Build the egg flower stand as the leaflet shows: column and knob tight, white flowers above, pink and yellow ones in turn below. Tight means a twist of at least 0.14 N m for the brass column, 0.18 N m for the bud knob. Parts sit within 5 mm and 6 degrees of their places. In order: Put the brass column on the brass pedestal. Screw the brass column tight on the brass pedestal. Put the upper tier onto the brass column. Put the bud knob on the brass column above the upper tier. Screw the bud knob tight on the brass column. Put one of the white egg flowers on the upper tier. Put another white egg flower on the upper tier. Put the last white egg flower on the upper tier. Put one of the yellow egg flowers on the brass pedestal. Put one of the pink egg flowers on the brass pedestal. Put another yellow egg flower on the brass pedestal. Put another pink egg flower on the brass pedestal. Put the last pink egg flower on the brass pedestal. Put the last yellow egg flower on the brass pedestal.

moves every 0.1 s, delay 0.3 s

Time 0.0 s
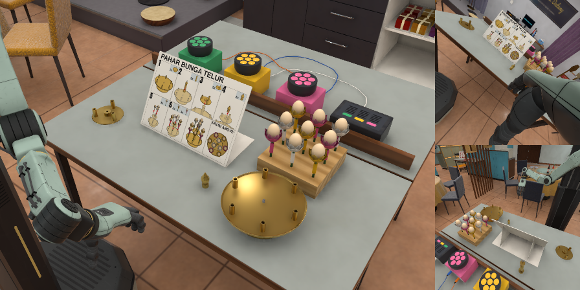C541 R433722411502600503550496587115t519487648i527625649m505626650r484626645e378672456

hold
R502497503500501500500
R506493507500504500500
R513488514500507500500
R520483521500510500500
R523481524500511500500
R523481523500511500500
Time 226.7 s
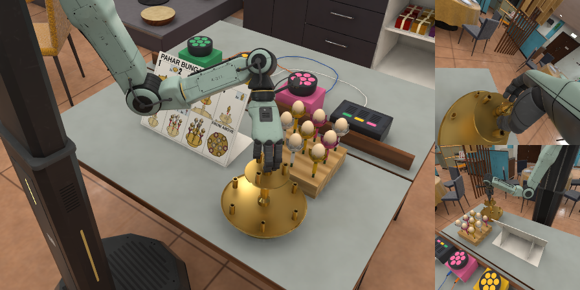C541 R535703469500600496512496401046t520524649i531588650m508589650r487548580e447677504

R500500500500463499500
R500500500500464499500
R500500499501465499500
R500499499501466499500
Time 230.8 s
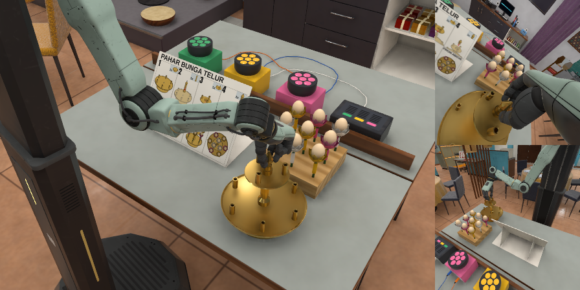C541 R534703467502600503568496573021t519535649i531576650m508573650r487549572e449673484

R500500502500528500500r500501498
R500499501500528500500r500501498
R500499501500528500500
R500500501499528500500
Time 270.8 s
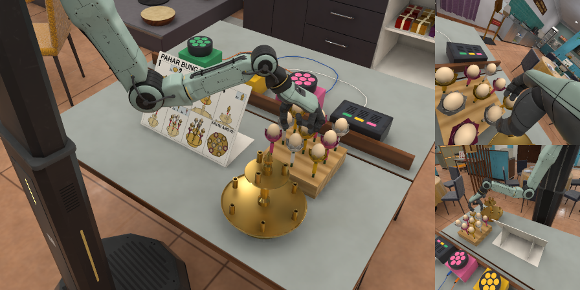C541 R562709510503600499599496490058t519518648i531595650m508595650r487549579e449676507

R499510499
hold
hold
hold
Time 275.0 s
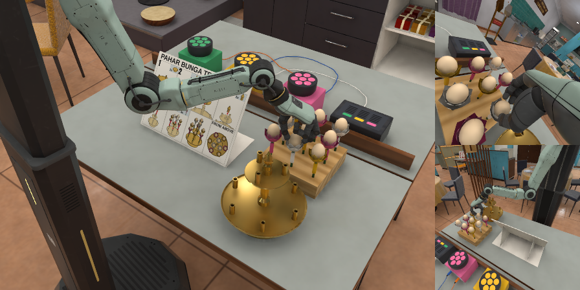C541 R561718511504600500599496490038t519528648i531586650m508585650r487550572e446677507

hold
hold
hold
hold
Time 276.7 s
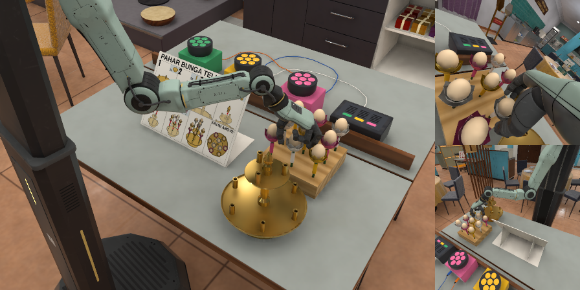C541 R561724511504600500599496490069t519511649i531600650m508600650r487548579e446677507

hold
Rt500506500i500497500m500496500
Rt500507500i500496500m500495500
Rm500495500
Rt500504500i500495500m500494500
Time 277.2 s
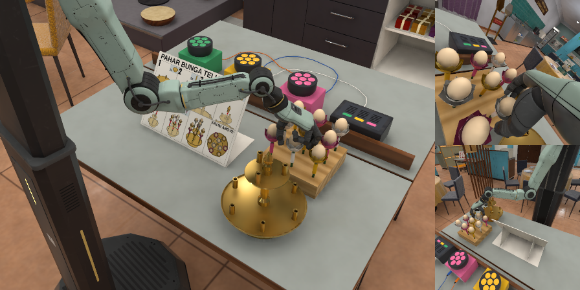C541 R561725511504600500599496490069t519511649i531600650m508600650r487548579e446677507

Rt500503500i500495500m500494500
Rt500503500i500494500m500494500
Rt500504500i500494500m500494500
Rt500499500i500494500m500499500
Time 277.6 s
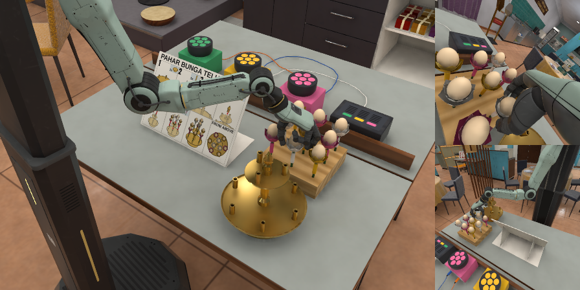C541 R561725511504600500599496490058t519518649i531596650m508595650r487548579e446677507

Rt500502499i500498499m500498499
Rt501509499i499497499m500496499r500500498
Rt501516498i499495499m500493498r500500496
Rt501517498i499493499m500493498
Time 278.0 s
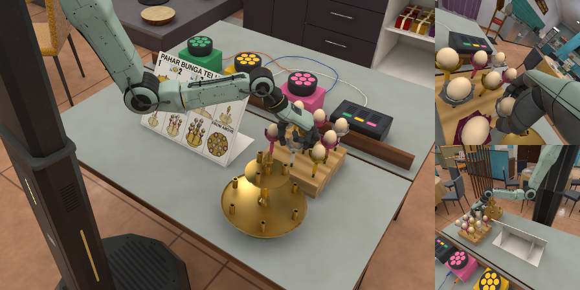C541 R561725511504600500599496490052t519519649i531590651m508589651r487548579e446677507

Rt501516498i499491499m500491498r500500496
Rr500500497
Rr500500497
Rr500501497
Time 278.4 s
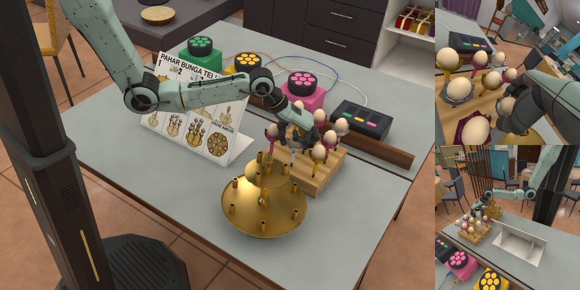C541 R561725511504600500599496490049t520521649i531590650m508589650r487548576e446677507

hold
Rr500501497
hold
Rt500516498r500501497
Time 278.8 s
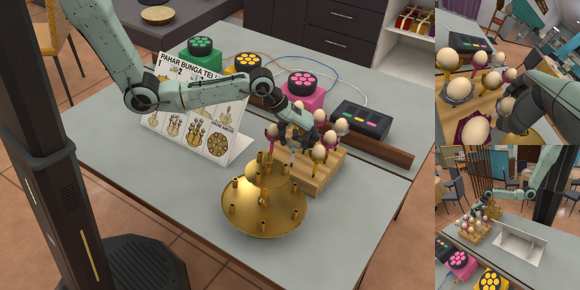C541 R561725511504600500599496490049t520521649i531589650m508588650r487549572e446677507

hold
hold
Rr500501499
hold
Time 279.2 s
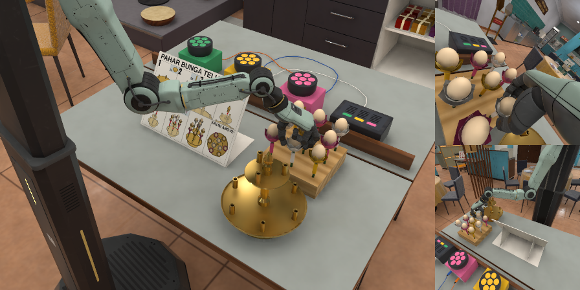C541 R561725511504600500599496490049t520521649i531589650m508588650r487550569e446677507

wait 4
R500498500
R499497499
R499496499
R499495500
R500494500
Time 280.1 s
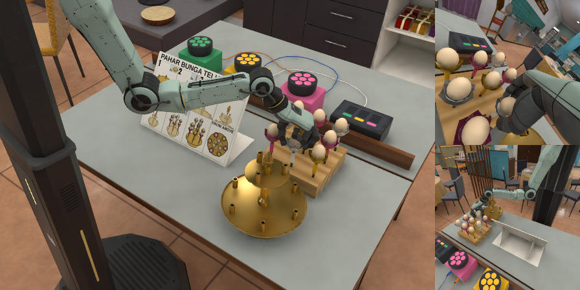C541 R561725511504600500599496490049t519521649i530589650m508588650r487551567e446677507

R500494500
R500495500
R500496500
hold
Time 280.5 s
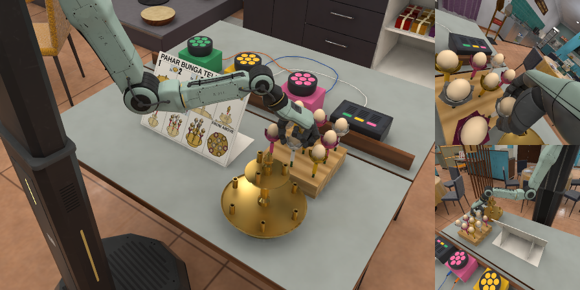C541 R561723511504600500599496490049t519521649i530589650m508588650r487551567e446677507

hold
hold
hold
hold
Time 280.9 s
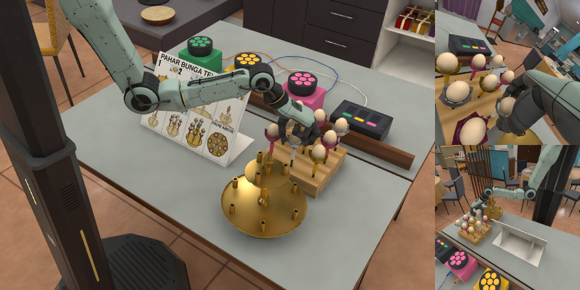C541 R561721511504600500599496490049t519521649i530589650m508588650r487551567e446677507

R500496500
R500490500
R500483500
R500479500
R500478500
R500479500
R500479500
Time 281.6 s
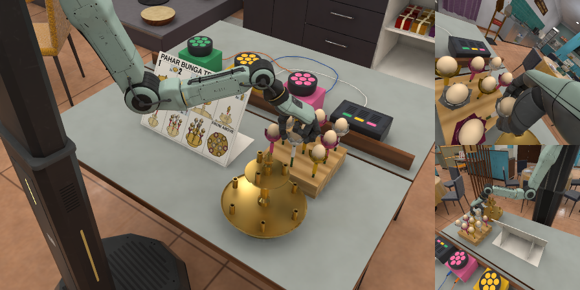C541 R561717511504600500599496490049t519521649i530589650m508588650r487551567e446677507

R500479501
R500479501
R500478500
R500478499
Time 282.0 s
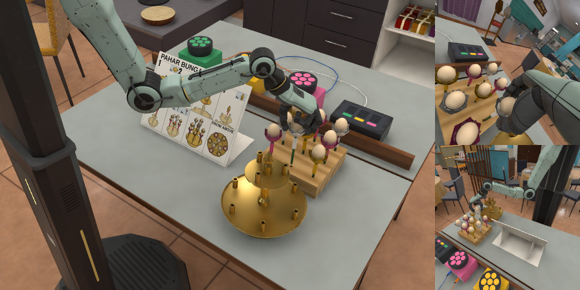C541 R561708511505600500599495490049t519521649i530589650m508588650r487551567e448676507

R500478499
R500478499
R500479498
R500483499
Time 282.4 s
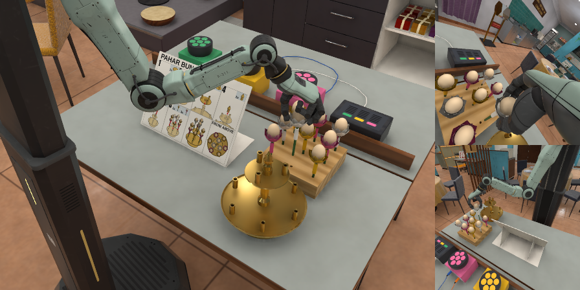C541 R561698511504600500599496490049t519521649i530589650m508588650r487551567e451675507

R500488500
R500493500
hold
R500500500
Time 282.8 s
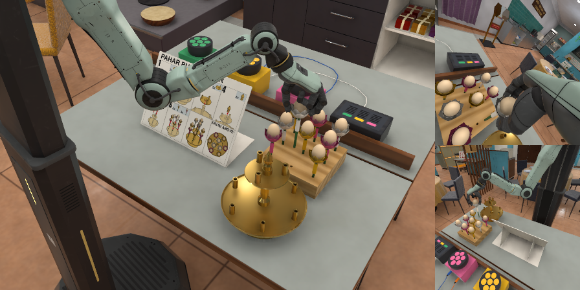C541 R561690510504600500599496490049t519521649i530589650m508588650r487551567e454674507

hold
hold
hold
R500493499
R500486497500501500500
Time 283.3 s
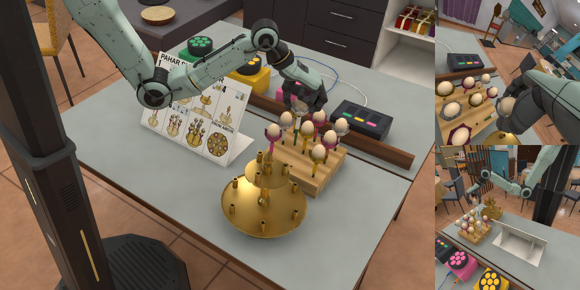C541 R561688510504600500599496490049t519521649i530589650m508588650r487551567e455673507

R500478494500502500500
R499473491
R497471487500502500500
R495474484500502501500
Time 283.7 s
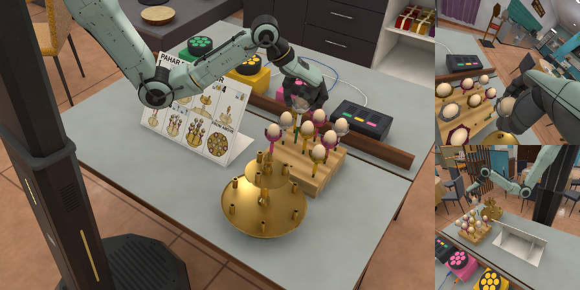C541 R561684509504600500599496489049t519521649i530589650m508588650r487551567e456673507

R495477480500502501500
R496481477499503500500
R495483474499503500500
R494486472500503501500
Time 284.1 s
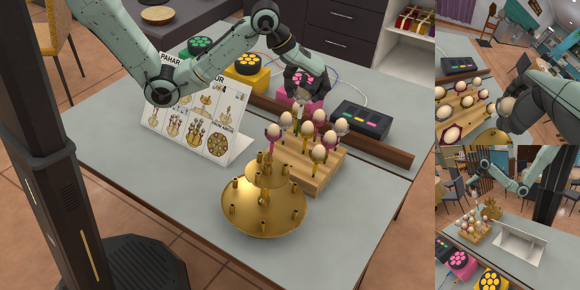C541 R560672503504600500599496486049t519521649i530589650m508588650r487551567e461670505

R493490471
R493493471500502500500
R491495471500503500500
R489497471500503500500
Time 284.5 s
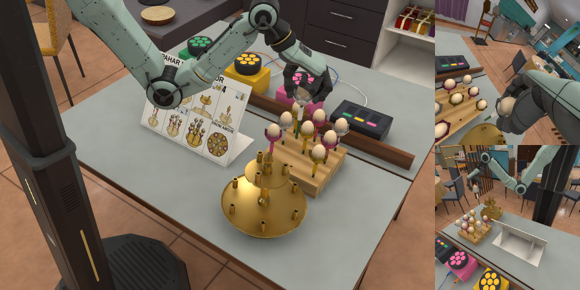C541 R557666491504600499598496482049t519521649i530589650m508588650r487551567e464668501

R486499471499503500500
R485499471499503500500
R485498473500503501500
R485498473500503501500
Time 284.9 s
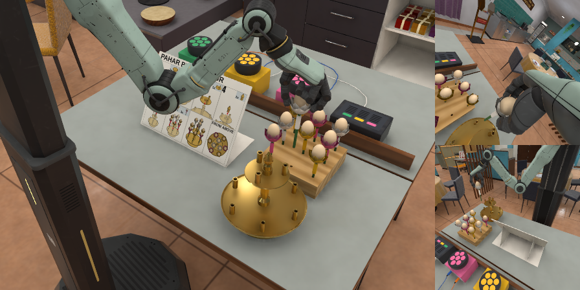C541 R553664478504600499597496478049t519521649i530589650m508588650r487551567e463668495

R484499473500503500500
R482500475500502500500
R478502482500502500500
R473503489
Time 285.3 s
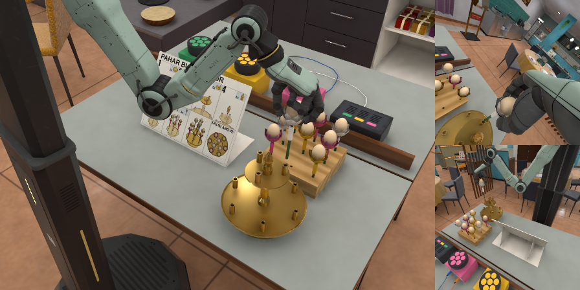C541 R546663466504600499596496474048t519521649i530589650m508588650r487551567e460669490

R470505495499502500500
R470506498
R477508500500501500500
R486508501
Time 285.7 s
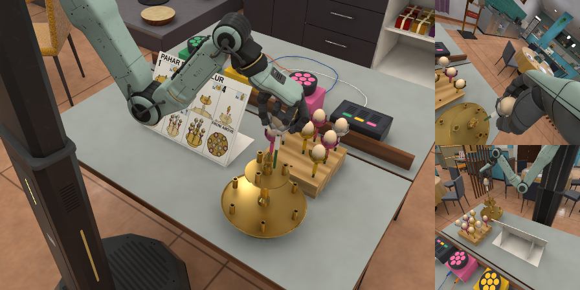C541 R536664459504600499596495471048t519521649i530589650m508588650r487551567e454672488

R493506501
hold
hold
hold
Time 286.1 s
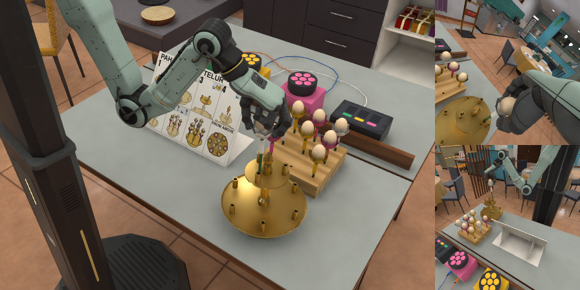C541 R527668459505600498595495470048t519521649i530589650m508588650r487551567e445676490

hold
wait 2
R500501500
R500502499
R500502499
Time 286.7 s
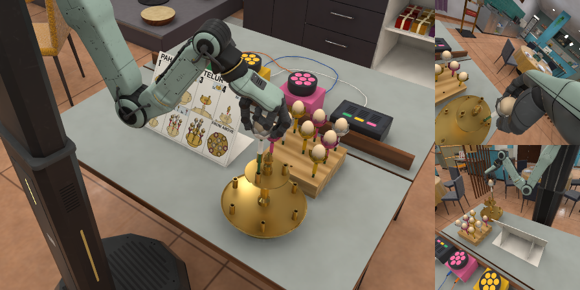C541 R527668459505600498595495470048t519521649i530589650m508588650r487551567e445676490

R500502500
R500503501
R500503501
R499504500
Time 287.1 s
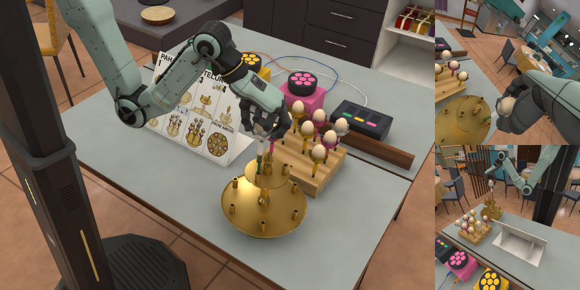C541 R527669459505600498595495470048t519521649i530589650m508588650r487551567e444676490

R499504500
R499504500
R500504500
R500505499
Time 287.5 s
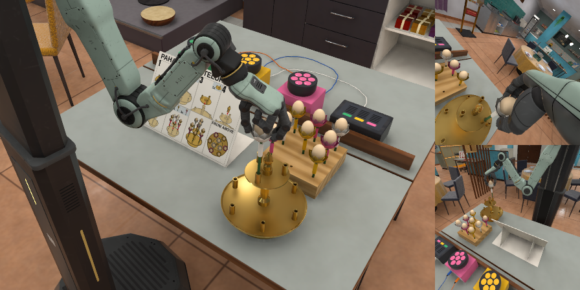C541 R527671459504600498595495470048t519521649i530589650m508588650r487551567e443677491

R500504500
R500502500
Ri500493499m499492498
hold
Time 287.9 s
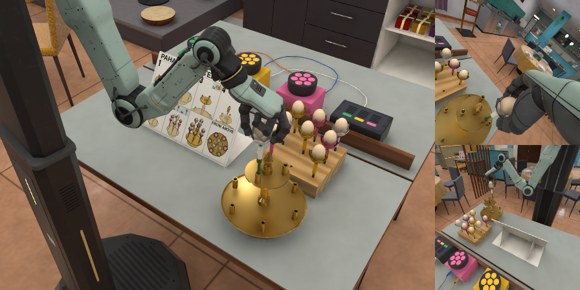C541 R527673459505600498595495470048t519521649i530589650m508588650r487551567e442677491

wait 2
R500501500
R500502501
R500504501
R500505501
R500505500
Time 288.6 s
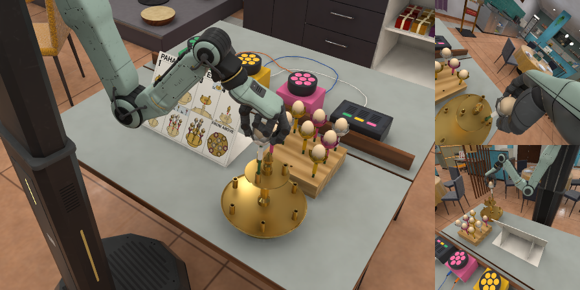C541 R527673459505600498595495470048t519521649i531589650m507588650r487551567e441678492

R499504500
R499503500
R499503500
R500503500
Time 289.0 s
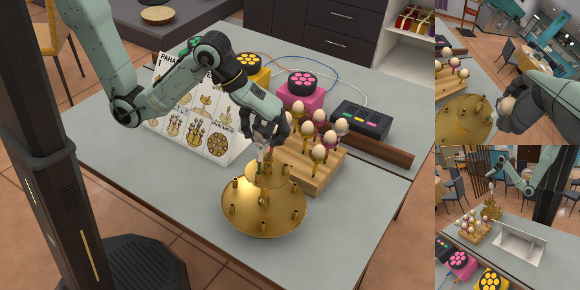C541 R527675459505600498595495470048t519521649i531589650m507588650r487551567e440678492

R500503500
hold
hold
hold
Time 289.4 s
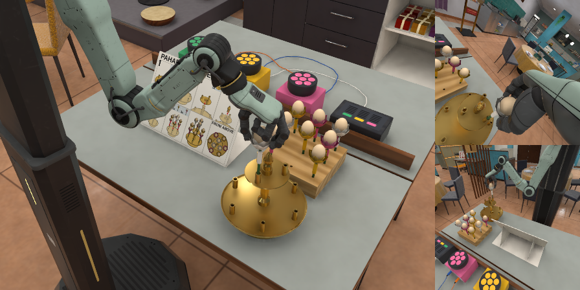C541 R527677459505600498595495470048t519521649i531589650m507588650r487551567e439678493

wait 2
R501501501
hold
R500502500
hold
R499502500
